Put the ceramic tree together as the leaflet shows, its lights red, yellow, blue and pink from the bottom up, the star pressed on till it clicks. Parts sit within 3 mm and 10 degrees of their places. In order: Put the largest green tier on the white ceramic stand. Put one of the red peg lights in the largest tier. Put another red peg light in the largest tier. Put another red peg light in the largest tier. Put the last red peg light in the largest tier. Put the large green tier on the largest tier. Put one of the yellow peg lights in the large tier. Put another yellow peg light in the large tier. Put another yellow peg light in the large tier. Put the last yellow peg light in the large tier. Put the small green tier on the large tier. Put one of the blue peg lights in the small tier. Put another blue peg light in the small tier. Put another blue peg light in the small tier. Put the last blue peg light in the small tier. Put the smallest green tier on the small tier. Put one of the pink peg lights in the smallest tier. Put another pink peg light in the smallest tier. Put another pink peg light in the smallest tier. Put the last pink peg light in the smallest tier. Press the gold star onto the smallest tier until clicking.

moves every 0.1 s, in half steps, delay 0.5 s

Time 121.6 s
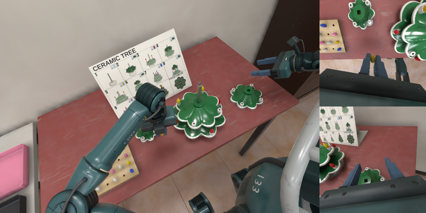C555 R576645389431552550559500581065e674624317 L474643317499600499598501519014e431601259

L543512525
L539512525
L529510517
L519506511
L509502505
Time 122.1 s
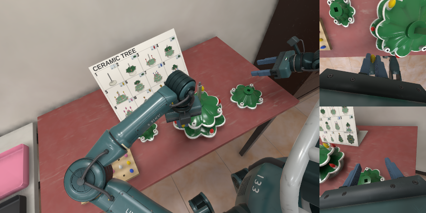C555 R576645389431552550559500581065e674624317 L492642323500600499598501519014e440597273

hold
L500500500
hold
hold
L501506498
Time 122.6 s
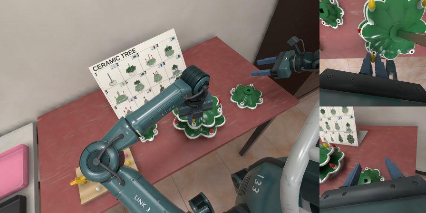C555 R576645389431552550559500581065e674624317 L501644328500600499598501519014e446596281

L501510498
L499514497
L498514499
L500514500
L500512500
L501512498
L500512500
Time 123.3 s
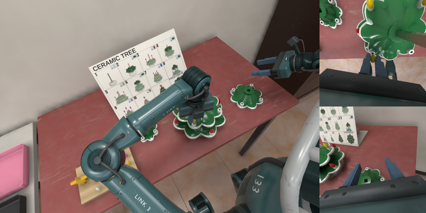C555 R576645389431552550559500581065e674624317 L501646328500600499598500519014e446597281

L500512500
L500510500
L500506500
hold
hold
